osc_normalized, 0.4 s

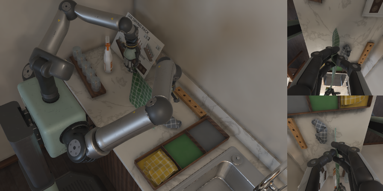R 560 -137 1211, 0 16 -99, -100 0 0, 0, tips 0 -7 145, 23 -1 145, 0 11 150, -23 -2 145. L 561 126 1209, 0 -17 -99, 100 0 0, 0, tips 0 2 145, 23 2 145, 0 -14 150, -23 0 145. Base. Camera -118 -777 2320, 42 49 -76, 81 -58 8

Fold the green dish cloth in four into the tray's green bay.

[-0.164, -0.008, -0.137, 0.000, 0.000, 0.000, 1.00, 0.000, 0.000, 0.000, 0.000, 0.000, 0.000, 0.000, 0.000, 0.000, 0.000, 0.000, 0.000, -0.168, 0.008, -0.137, 0.000, 0.000, 0.000, 1.00, 0.000, 0.000, 0.000, 0.000, 0.000, 0.000, 0.000, 0.000, 0.000, 0.000, 0.000, 0.000, 0.000, 0.000, 0.000]
